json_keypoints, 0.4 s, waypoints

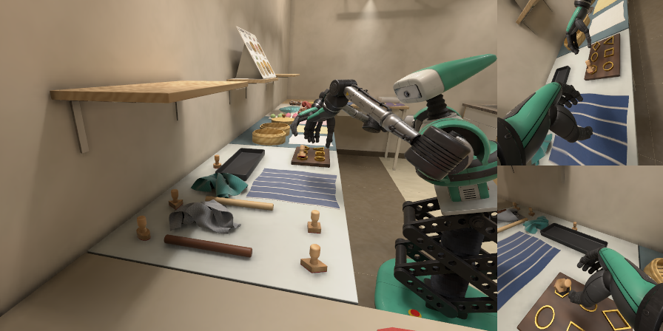R 637 -7 131, -15 48 -86, 92 38 5, 51, tips 15 14 124, 21 80 125, 4 81 125, -12 81 122, -27 83 109. L 497 236 161, 0 0 -100, -74 67 0, 57, tips 15 -10 124, 21 -83 125, 4 -83 125, -13 -83 122, -28 -85 110. Base. Camera 279 1215 406, 44 -83 -33, -88 -47 0
{"right": {"points": [654.6, -64.4, 234.5, 603.6, -20.1, 129.1, 669.7, 7.0, 132.8], "thumb": [14.7, 13.9, 124.2], "index": [20.9, 80.0, 125.4], "middle": [4.1, 80.7, 125.4], "ring": [-12.4, 81.0, 121.7], "little": [-27.5, 82.6, 109.2]}, "left": {"points": [496.2, 235.8, 281.4, 468.0, 261.7, 161.3, 525.5, 210.0, 161.5], "thumb": [15.0, -10.4, 124.3], "index": [21.3, -82.5, 125.3], "middle": [4.0, -83.1, 125.1], "ring": [-12.5, -83.5, 121.8], "little": [-27.9, -85.3, 109.6]}, "base": [0.0, 0.0, 0.000]}

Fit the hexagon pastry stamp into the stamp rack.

{"right": {"points": [650.3, -46.9, 205.2, 599.4, -2.6, 99.7, 665.7, 24.6, 103.5], "thumb": [14.7, 13.6, 124.2], "index": [20.9, 80.5, 125.5], "middle": [4.1, 81.1, 125.3], "ring": [-12.4, 80.6, 121.6], "little": [-27.4, 83.4, 109.2]}, "left": {"points": [487.5, 256.9, 281.2, 458.8, 283.1, 161.3, 516.4, 231.4, 161.2], "thumb": [15.0, -10.5, 124.3], "index": [21.9, -81.9, 126.1], "ring": [-12.9, -83.1, 121.3], "little": [-27.9, -85.5, 109.6]}, "base": [0.1, 0.0, 0.000]}
